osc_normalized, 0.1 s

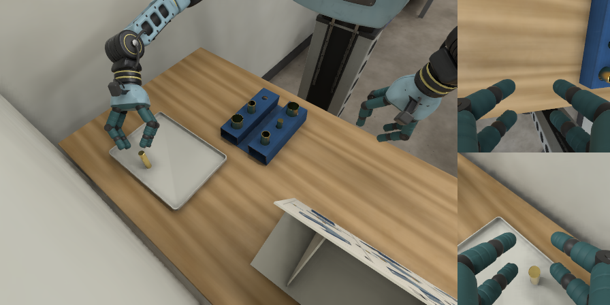R 718 -169 117, 57 55 -61, 69 -72 -1, 33, tips 18 -25 131, 19 25 131, -19 25 131, -19 -25 131. L 361 252 157, 0 -26 -97, -1 -97 26, 36, tips 19 27 132, 19 -26 131, -19 -26 131, -19 26 132. Base. Camera 840 243 594, -41 -38 -83, -64 77 -3

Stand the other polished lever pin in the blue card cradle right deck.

[0.000, 0.000, 0.000, 0.000, 0.000, 0.000, 0.40, 0.000, 0.000, 0.000, 0.000, 0.000, 0.000, 0.000, 0.000, 0.000, 0.000, 0.000, 0.000, 0.000, 0.000, 0.000, 0.000, 0.000, 0.000, 0.35, 0.000, 0.000, 0.000, 0.000, 0.000, 0.000, 0.000, 0.000, 0.000, 0.000, 0.000, 0.000, 0.000, 0.000, 0.000]
